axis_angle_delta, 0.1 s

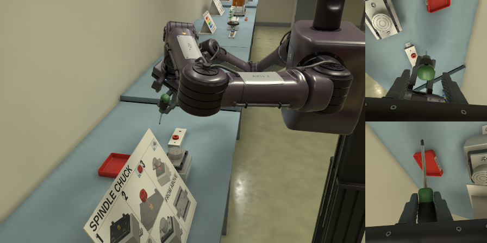R 545 -82 228, 62 38 -69, -79 37 -50, 27. L 522 -32 303, 28 -49 -82, 87 -24 44, 55. Base. Camera 240 1005 741, 19 -87 -45, -98 -21 0

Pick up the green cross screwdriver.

right position: 0.0 0.0 0.0; rotation: 0.82 -0.43 0.38 0.1; gripper: 0.0
left position: 0.9 -1.5 -2.5
base: 0.0 0.0 0.0
